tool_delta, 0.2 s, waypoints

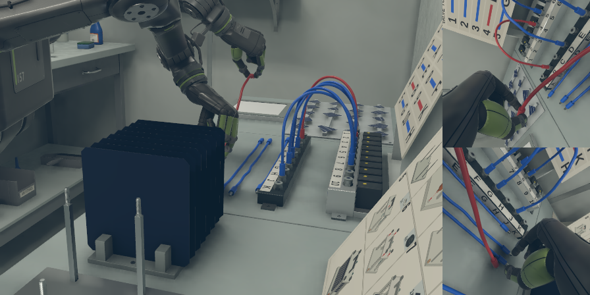R -5 315 955, -9 96 -28, 96 0 -29, 8, tips 15 30 124, 15 63 126, 6 43 74, -10 40 66, -22 39 59. L 81 197 1234, 17 83 53, -95 0 31, 0, tips 16 -36 124, 16 -58 124, 6 -45 62, -10 -43 56, -22 -42 51. Base. Camera 391, 1 31 95, 100 -2 0

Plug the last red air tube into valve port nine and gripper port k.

R509499545501497504499t500500499i500500500m500500500r500501499l500500499 L501499500500500500500t500492498i500507497m500501501r500500500l501500501 B500500500
